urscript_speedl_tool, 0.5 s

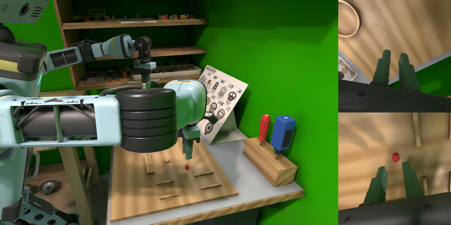R 51 424 580, -1 100 1, 22 1 -98, 25. L -130 307 1028, 0 100 0, -84 0 54, 15. Base. Camera 505, -1 42 91, 100 3 0

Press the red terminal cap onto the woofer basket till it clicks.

speedl(in_tool([0.002, 0.005, 0.038, 0.00, 0.00, 0.00]), a=5) # right
rq_move(196) # right
speedl(in_tool([0.000, 0.000, 0.000, 0.00, 0.00, 0.00]), a=5) # left
rq_move(221) # left
set_base([0.000, 0.000, 0.000])
